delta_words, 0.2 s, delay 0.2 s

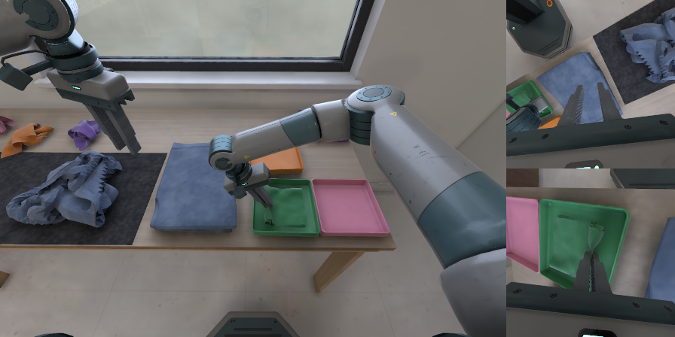R 49 595 368, 47 88 0, -88 47 0, 5. L -288 329 357, 0 100 0, -94 0 34, 30. Base. Head 0 49. Camera 626, 0 75 66, 100 0 0

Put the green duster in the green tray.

R right 0 tipaway 0 open 13 L right 0 B500500500
